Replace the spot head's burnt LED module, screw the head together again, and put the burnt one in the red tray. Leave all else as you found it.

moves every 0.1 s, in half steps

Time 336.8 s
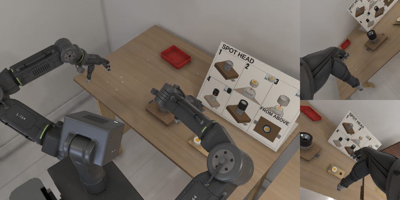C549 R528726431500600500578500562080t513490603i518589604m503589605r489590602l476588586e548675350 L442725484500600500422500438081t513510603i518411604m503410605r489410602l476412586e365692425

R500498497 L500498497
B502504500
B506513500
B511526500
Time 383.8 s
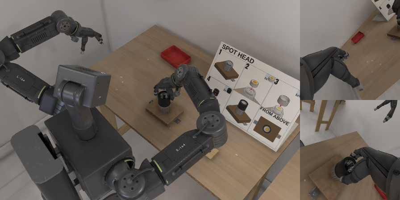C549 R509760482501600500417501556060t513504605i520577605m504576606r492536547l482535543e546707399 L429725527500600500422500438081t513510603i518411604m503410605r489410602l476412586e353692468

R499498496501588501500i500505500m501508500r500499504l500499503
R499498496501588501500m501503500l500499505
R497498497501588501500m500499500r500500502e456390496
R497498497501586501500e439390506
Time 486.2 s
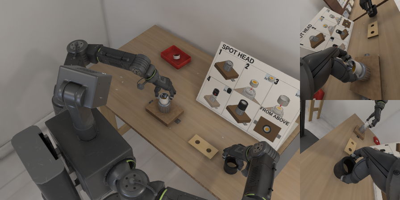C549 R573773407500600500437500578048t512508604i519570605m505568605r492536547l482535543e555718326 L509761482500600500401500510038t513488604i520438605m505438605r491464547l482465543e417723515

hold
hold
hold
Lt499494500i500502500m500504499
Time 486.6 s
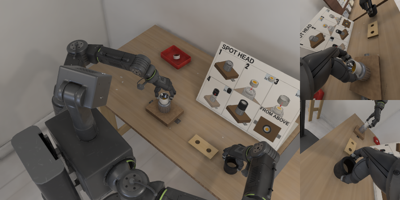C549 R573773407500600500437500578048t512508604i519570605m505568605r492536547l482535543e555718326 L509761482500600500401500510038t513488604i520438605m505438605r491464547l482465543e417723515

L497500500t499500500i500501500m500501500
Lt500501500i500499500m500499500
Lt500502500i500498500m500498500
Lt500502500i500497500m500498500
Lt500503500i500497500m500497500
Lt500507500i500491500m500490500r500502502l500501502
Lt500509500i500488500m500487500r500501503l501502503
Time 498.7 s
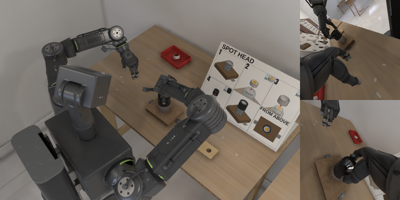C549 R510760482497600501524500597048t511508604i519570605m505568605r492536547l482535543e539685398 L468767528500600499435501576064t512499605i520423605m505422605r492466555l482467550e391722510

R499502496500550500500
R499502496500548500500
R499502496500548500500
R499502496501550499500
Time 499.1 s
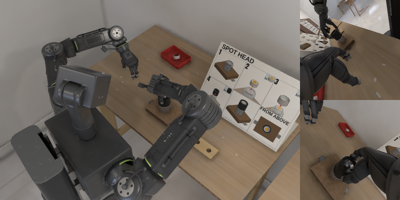C549 R510760482497600502550500587048t511508604i519570605m505568605r492536547l482535543e535684401 L467767528500600499435501576064t512499605i520423605m505422605r492466555l482467550e391722510

R499502496501550499500t504523497m500489498
R499502496500550500500e484520530
R499502496499550499500e497540530
R499502496499550499500e504554531
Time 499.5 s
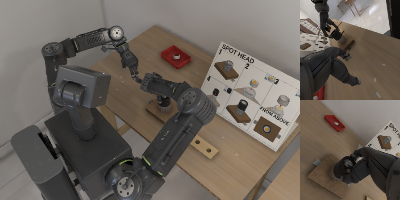C549 R509760481497600503570500571048t512508604i519570605m505568605r492536547l482535543e532686405 L467767528500600499435501576064t512499605i520423605m505422605r492466555l482467550e391722510

R497502497500550500500e504558531
R497502497500548500500
R497502497500544500500e471508528
R497502497500540500500e460484525
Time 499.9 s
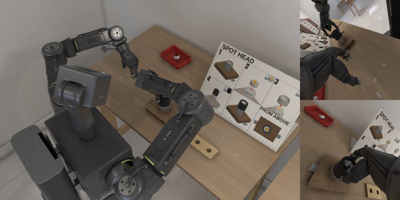C549 R509760481498600503588500547048t512508604i519570605m505568605r492536547l482535543e532692410 L468767528500600499435501576064t512499605i520423605m505422605r492466555l482467550e391722510

R497502497500530500500
R497502497500522500500e469484514
R499502496500514500500
hold
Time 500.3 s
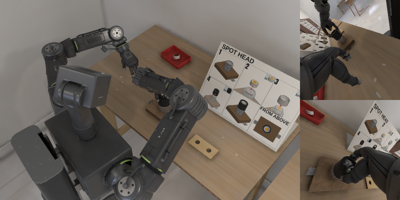C549 R509760481499600503594500533048t512508604i519570605m505568605r492536547l482535543e527689412 L467767528500600499435501576064t512499605i520423605m505422605r492466555l482467550e391722510

hold
R499502499
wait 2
R499500499t501512499i499495500m500494499
R499500499499498499500t501500500i500499500m500499500
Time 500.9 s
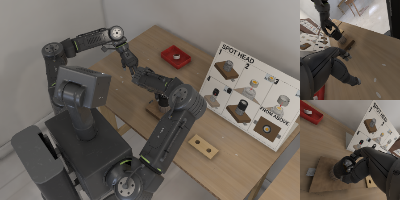C549 R509760481499600503595500532049t513508604i519570605m505568605r492536547l482535543e526688412 L467767528500600499435501576064t512499605i520423605m505422605r492466555l482467550e391722510

R497500500496486498500t500499500i500501500m500501500
R496500501495472497500t500499500i500502500m500502500e517516498
R496500501495450497500t500498500i500502500m500502500e542534484
R497498500497432497500t500498500i500502500m500502500e563544471
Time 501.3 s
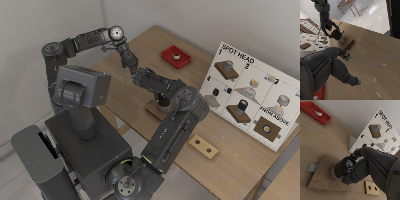C549 R509760482500600500590500544053t513506604i519573605m505571605r492536547l482535543e529690411 L467767528500600499435501576064t512499605i520423605m505422605r492466555l482467550e391722510

R499500499499420499500t500493500i500508500m501508500r500500501l500499503
R500498497500414500500t500490500i501511500m501513500r500498505
R500500497501412501500t500492500i501508500m500511500r500499504l500498505
R500498497501412501500m500505500l500499503
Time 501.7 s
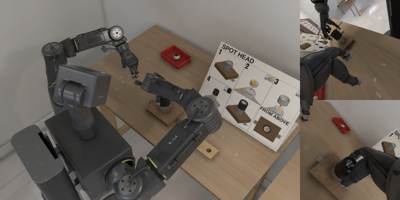C549 R509760482501600499559500581073t512497605i520583605m506583605r492534551l482534546e539695404 L467767528500600499435501576064t512499605i520423605m505422605r492466555l482467550e391722510

R501498499501412501500r500498503
R503498497501414501500m500499500r500498503l500500501
R500498497501414501500r500499503l501500501
R500498497501412501500l501500501
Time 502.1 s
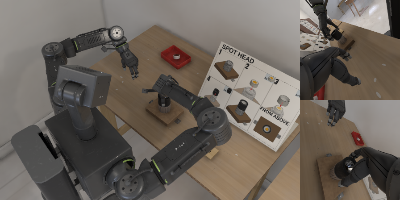C549 R509760482501600499507501600074t512496604i520583605m505583605r492533554l482533548e546699397 L468767528500600499435501576064t512499605i520423605m505422605r492466555l482467550e391722510

R501498499501412501500l500500501
R501498499501412501500r500501501l500500502
R500498500501414501500
R500498500503414503500
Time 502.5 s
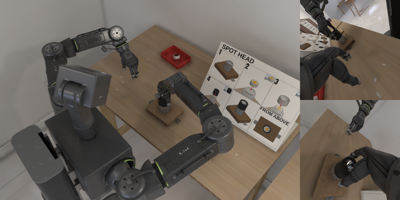C549 R509760482501600499458501591074t512496604i520583605m505583605r492534555l482533550e550706394 L468767528500600499435501576064t512499605i520423605m505422605r492466555l482467550e391722510

R500498500501412501500
R500500500501412501500
R499500499501410501500e475546544 Le505500503
R496500498501412501500
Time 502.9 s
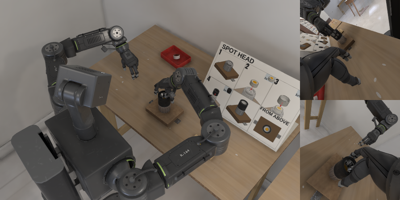C549 R509760482500600500419500559074t513496604i520583605m505583605r492534555l482533550e548717398 L468767528500600499435501576064t512499605i520423605m505422605r492466555l482467550e391722510

R497500497501414501500e459508556 Le505500503
R497498497501420501500e454488557
R499498499500436500500e456478550
R499496499501454499500e464476540
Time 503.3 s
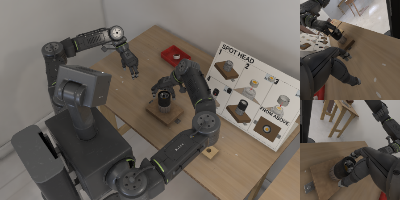C549 R509760482499600500402499519074t513496604i520583605m505583605r492534555l482533550e542716406 L468767528500600499435501576064t512499605i520423605m505422605r492466555l482467550e391721510

R499496499501472499500
R500498497
hold
hold
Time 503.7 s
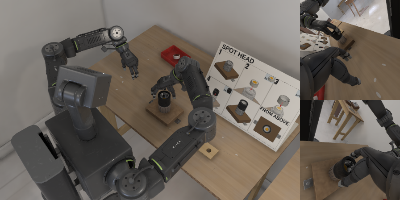C549 R509760483500600500401500511074t513496604i520583605m505583605r492534555l482533550e539715409 L468767528500600499435501576064t512499605i520423605m505422605r492466555l482467550e391722510

hold
hold
hold
R500498494
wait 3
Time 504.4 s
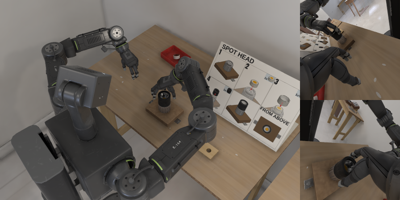C549 R509760482500600500401500511074t513496604i520583605m505583605r492534555l482533550e539714409 L468767528500600499435501576064t512499605i520423605m505422605r492466555l482467550e391722510

hold
Rt500505500i500495500m500495500
hold
Rt500505500m500495500
Rt500504500i500496500m500495500
Rt500505500i500496500m500495500
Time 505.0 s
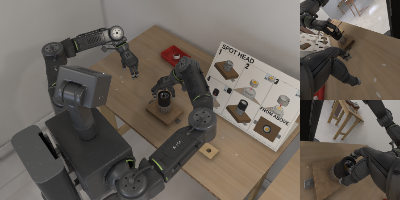C549 R509760482500600500401500511063t513501605i520578605m505577605r492534555l482533550e539714409 L468767528500600499435501576064t512499605i520423605m505422605r492466555l482467550e391722510

Ri500496500m500495500
Rt500504500i500496500m500495500
Rt500504500i500496500m500495500
Rt500504500i500496500m500495500
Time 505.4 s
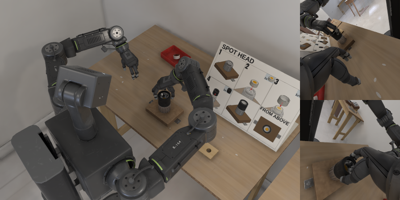C549 R509760482500600500401500511052t513506605i520572605m505571605r492534555l482533550e539714409 L468767528500600499435501576064t512499605i520423605m505422605r492466555l482467550e391722510

Rt500501500i500496500m500498500
Ri499500500m500499500
Rt500509500i500497500m500496499r500500499l500500499
R502500496t501518498i499493499m500492498r500500497l500500498
Rt501523497i499490499m500489498l501500498
Ri499490499l501500498
Rt502522497i499488499m500487498r500500498l501501498
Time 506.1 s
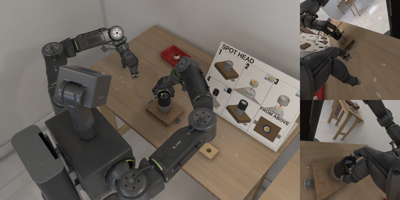C549 R509760482500600500401500511049t512509605i520571605m505570605r492534553l483533548e539715409 L467767528500600499435501576064t512499605i520423605m505422605r492466555l482467550e391722510

R499498496500502500500r500500498l500500498
R499498496500510500500r500500498l500500498
R499500496500522500500r500500498l500500498
R500500494500538500500e523488474
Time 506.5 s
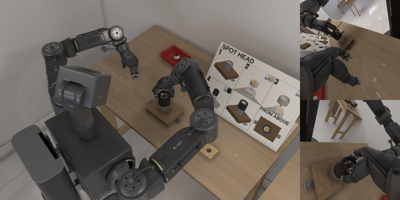C549 R509760482500600500402500518048t512508605i520570605m505569605r492534550l482533545e540714408 L467767528500600499435501576064t512499605i520423605m505422605r492466555l482467550e391722510

R500500494500554500500m500488497r500500498l500500498
R500498494500564500500
R500500494501568501500e529468458
R500500494501568501500r500501499l500501499
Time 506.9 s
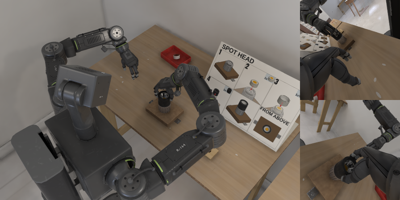C549 R509760482500600500414500551048t511508605i520570605m505569605r492534549l482533544e545710401 L468767528500600499435501576064t512499605i520423605m505422605r492466555l482467550e391721510

R500500494501568501500
R500500494500568500500
R500500494500568500500e493430480
R500500494500568500500t504522496r499501499l500501499
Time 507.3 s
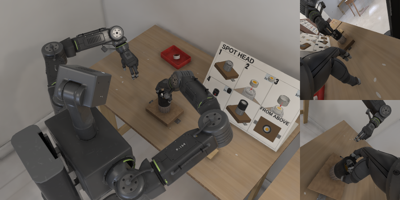C549 R509760482500600500440500580048t511508605i520570605m505569605r492535548l482534543e547701396 L467767528500600499435501576064t512499605i520423605m505422605r492466555l482467550e391721510

R499500493500570500500
R497500494500570500500e460414503
R499500493500568500500e457426509
R499500493501568501500e460444512
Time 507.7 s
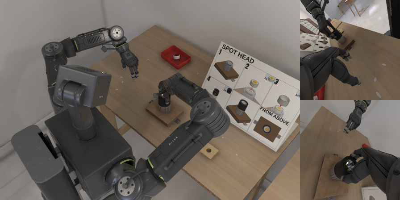C549 R509760482500600500476500597048t512509604i520570605m505570605r491536547l482535542e541687396 L468767528500600499435501576064t512499605i520423605m505422605r492466555l482467550e391721510

R497500494500568500500e467464514
R497500494501568499500e481490514
R496500496501568499500e493512517
R499500496501570499500e502528520
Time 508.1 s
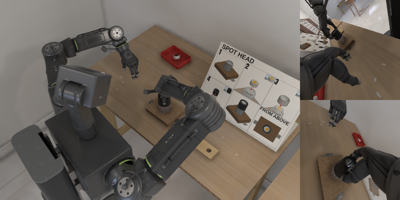C549 R509760482500600500514500599048t512509604i520571605m505570605r491536547l482535542e538683397 L468767528500600499435501576064t512499605i520423605m505422605r492466555l482467550e391721510

R499500496500570500500
R499500496500570500500
R496500496500568500500
R497500497501568499500e468508539
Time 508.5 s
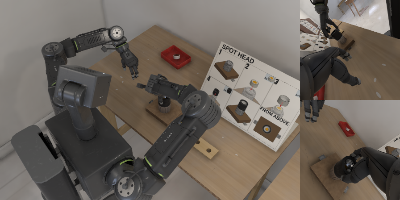C549 R509760481500600500547500588048t513509604i520571605m505570605r491536547l482535542e535685402 L468767528500600499435501576064t512499605i520423605m505422605r492466555l482467550e391722510

R497500497500568497500e478524541
R497500497499570499500e486544542
R497500497500570500500e488552543
R499500496500568500500e474532540
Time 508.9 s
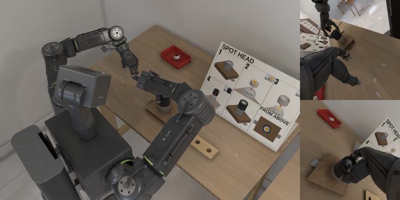C549 R509760481500600500581500559048t513509604i520570605m505569605r491536547l482535542e533690408 L468767528500600499435501576064t512499605i520423605m505422605r492466555l482467550e391721510

R499500496500562500500e454500538
R497500497499550499500e449482532
R499500499501536499500e455478524
R500500497501522499500
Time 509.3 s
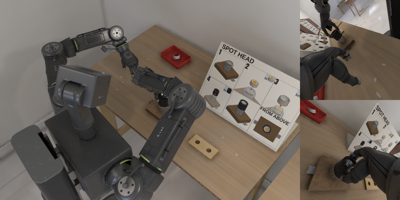C549 R509760481500600500594500535048t513509604i520570605m505569605r491536547l482535542e526689413 L467767528500600499435501576064t512499605i520423605m505422605r492466555l482467550e391721510

hold
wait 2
Rt501517499i499491500m500491499
R500498497499498501500t500506500i500497500m500497500
R500498497499488501500t500499500i500501500m500501500
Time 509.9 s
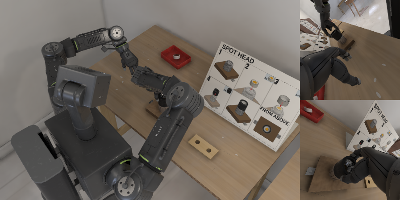C549 R509760481500600500595500532049t513508604i520570605m505569605r491536547l482535542e524688413 L467767528500600499435501576064t512499605i520423605m505422605r492466555l482467550e391721510

R497500497500472500500i500502500m500501500e528516489
R497500497500450500500t500499500i500502500m500502500e554534476
R499500496500432500500t500498500i500502500m500502500e570546464
R500498497500420500500t500494500i500505500m500505500r500500501l500499501e575546455
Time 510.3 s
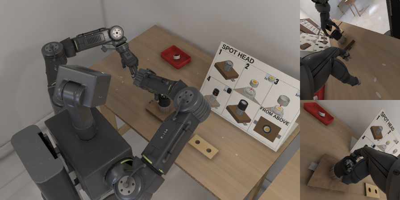C549 R509760481500600499587500549053t513506604i520573605m505572605r491536547l482535542e531692410 L467767528500600499435501576064t512499605i520423605m505422605r492466555l482467550e391721510

R500498497501414499500t500490500i500510500m500512500r500498503l501498502
R500498497503412500500t499491500r500499505l500499503
R500498497501412501500i500505500m500507500r500499503l501498504
R500498497501412501500m500501500r500500502l500499505e544518453
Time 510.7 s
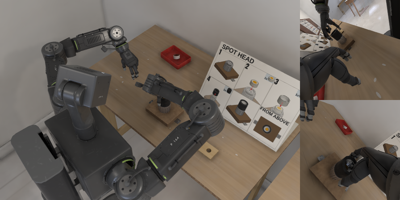C549 R509760481501600500548500588074t513496604i520583605m505583605r491534551l482534545e542697402 L467767528500600499435501576064t512499605i520423605m505422605r492466555l482467550e391721510

R501498499501414501500r500500502
R500498500501414501500
R500498500501414501500r500500502
R500498500501412501500r500500502l501500501
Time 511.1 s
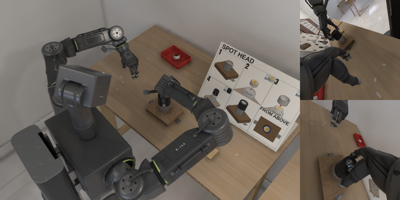C549 R509760481501600499500501600074t512496604i520583605m505583605r491534553l482533549e547700395 L467767528500600499435501576064t512499605i520423605m505422605r492466555l482467550e391721510

R501498499501412501500
R501498499501412501500r500500502
R501498499501414501500
R499498499501412501500
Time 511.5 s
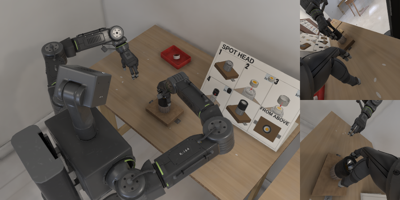C549 R509760482501600499452501588074t512496604i520583605m505583605r491534555l482533550e550709394 L468767528500600499435501576064t512499605i520423605m505422605r492466555l482467550e391721510

R499498499501412501500
R499498499501412501500e476548540
R499500499501412501500e467530551 Le503500503
R499500499501414501500e459510556
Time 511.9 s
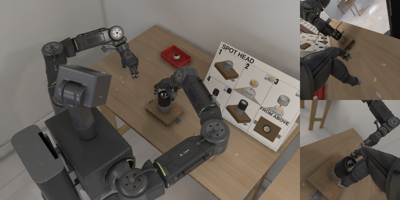C549 R509760482500600500416500554074t512496604i520583605m505583605r491534556l482533550e547717400 L468767528500600499435501576064t512499605i520423605m505422605r492466555l482467550e391721510

R497498497501420501500e454488557
R497496497500436500500e458478549
R499496499501452499500e464478540 Le504506502
R499496499501472499500
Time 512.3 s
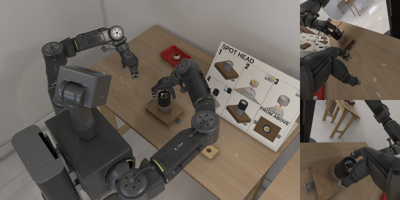C549 R509760482500600500401500516074t512496604i520583605m505583605r491534556l482533550e541715407 L467767528500600499435501576064t512499605i520423605m505422605r492466555l482467550e391721510

hold
hold
hold
hold
Rt500506500i500496500m500495500
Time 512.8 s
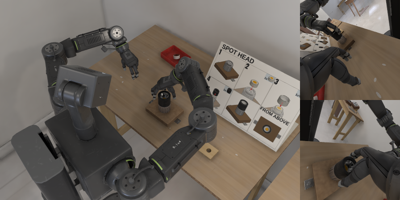C549 R509760482500600500401500511074t512496604i520583605m505583605r491534556l482533550e540714409 L468767528500600499435501576064t512499605i520423605m505422605r492466555l482467550e391722510

hold
Ri500496500
Rt500505500i500496500m500495500
Rt500505500i500496500m500495500
Rt500505500i500496500m500495500
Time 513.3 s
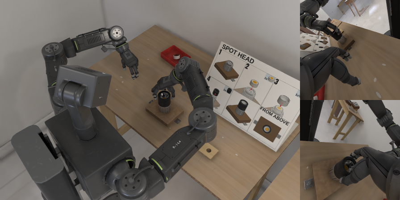C549 R509760482500600500401500511061t512503604i520577606m505576605r491534556l482533550e539714409 L467767528500600499435501576064t512499605i520423605m505422605r492466555l482467550e391722510

Rt500505500i500496500m500495500
Rt500505500i500496500m500495500
Rt500499500i500496500m500495500
Rt500499500i500496500m500499500
Ri500499500
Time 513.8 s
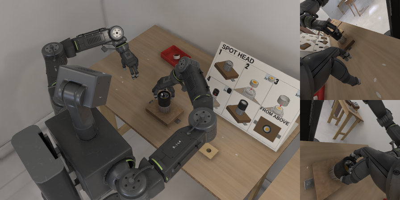C549 R509760482500600500401500511053t512505604i520571606m505570606r491534556l482533550e539714409 L467767528500600499435501576064t512499605i520423605m505422605r492466555l482467550e391722510

Rt501510500i500498500m500497499r500500499
Rt501518499i499494500m500492499r500500497l500500498
Rt501524497i499490499m500489497
Rt501521497i499489499
Rt502522497i499488499m500488498r500500498l501500498
R499498496500502500500m500488498r500500498
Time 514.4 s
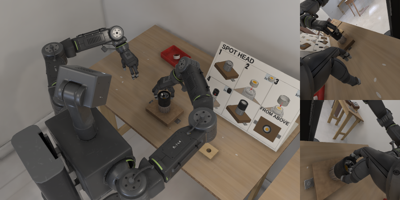C549 R509760482500600500401500511049t512508605i520570605m505570605r491534553l482533548e540714409 L468767528500600499435501576064t512499605i520423605m505422605r492466555l482467550e391722510

R499498496500510500500r500500498l501500498
R500500497500522500500r500500498l500500498
R502500496500538500500
R500500494500554500500r500500498l500500498e529482463
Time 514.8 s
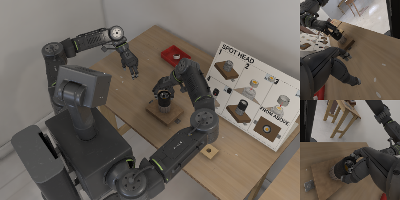C549 R509760482500600500402500521049t512508605i520570605m505569605r491534550l483533545e541714407 L467767528500600499435501576064t512499605i520423605m505422605r492466555l482467550e391722510

R500500494500562500500
R500500494501566501500
R500500494501568501500r500501498l500501499e522460462
R500500494501568501500
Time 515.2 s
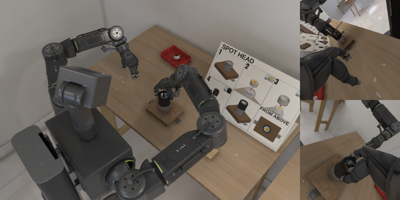C549 R509760482500600500416500555049t511508605i520570605m505569605r492534549l482533544e546709399 L467767528500600499435501576064t512499605i520423605m505422605r492466555l482467550e391722510

R500500494500570500500
R500500494500568500500
R500500494500568500500e479414489
R500500494500568500500e468410497
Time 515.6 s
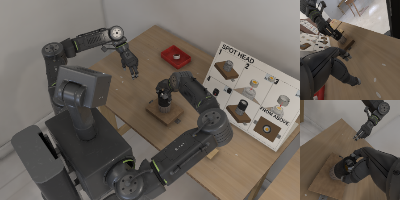C549 R509760482500600500444500583049t511508605i520570605m505569605r492535548l482534543e546697395 L467767528500600499435501576064t512499605i520423605m505422605r492466555l482467550e391722510

R500500494500570500500e456412505
R499500493500568500500e451422509
R499500493500568500500t504522497r500501499l500501499e453436513
R499500493500568500500e462458515
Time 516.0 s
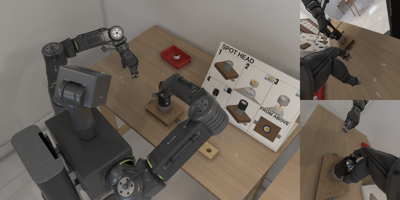C549 R509760482500600500475500597049t511508605i520570605m505570605r492535548l482534543e539684396 L467767528500600499435501576064t512499605i520423605m505422605r492466555l482467550e391722510

R499500493501568499500e478484514
R499500496501570499500e493510517
R499500496501570499500e502526520
R499500496501570499500
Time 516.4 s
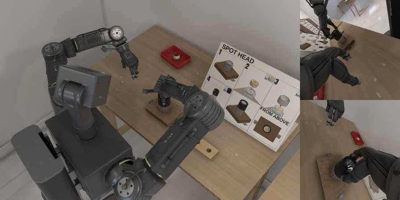C549 R509760482500600500519500598049t512509605i520571605m505570605r492535547l482535542e537683398 L468767528500600499435501576064t512499605i520423605m505422605r492466555l482467550e391722510

R499500496501568499500
R497500497500568500500
R497500497500570500500e468508539
R497500497499570499500e476524540
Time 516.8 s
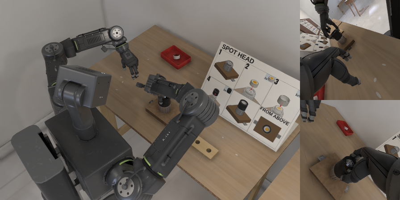C549 R509760481499600500555500583049t513509605i520571606m505570605r492535547l482535542e533684403 L467767528500600499435501576064t512499605i520423605m505422605r492466555l482467550e391722510

R497500497499570499500e486542542
R497500497499568499500e491554541
R499500496499566499500
R499500496501562499500e462512539
